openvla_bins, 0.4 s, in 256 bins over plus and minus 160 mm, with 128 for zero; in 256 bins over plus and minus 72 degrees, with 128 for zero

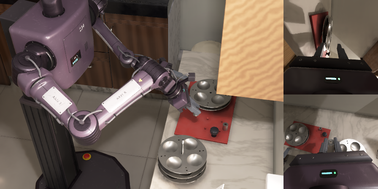R 201 53 1624, 66 52 54, 6 69 -73, 19. L 188 -56 1968, 90 37 -24, 8 -68 -73, 43. Base. Camera 1387, -4 -72 -69

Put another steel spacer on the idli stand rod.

96 170 82 129 135 133 22 128 128 128 128 128 128 100 128 128 128
